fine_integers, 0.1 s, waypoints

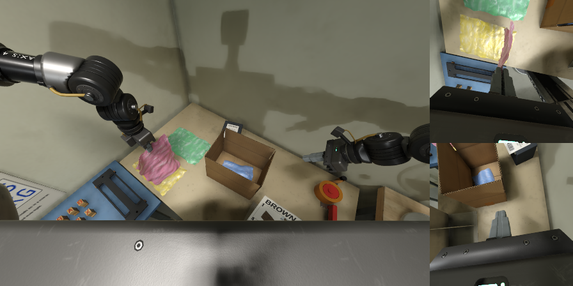R 388 -364 278, 29 50 -82, 87 -50 0, 0. L 415 259 310, 0 0 -100, -59 -81 0, 3. Base. Head 0 56. Camera 121 0 783, 56 0 -83, 0 -100 0
38843,-36373,27823,-23701,-13670,-7535,0,41489,25876,31045,-29837,9666,-2,286,0,0,0,12,9772

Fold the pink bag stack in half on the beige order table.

38790,-36427,27822,-23627,-13832,-7513,6,41460,25803,31070,-29835,9642,21,0,0,0,4,36,9781
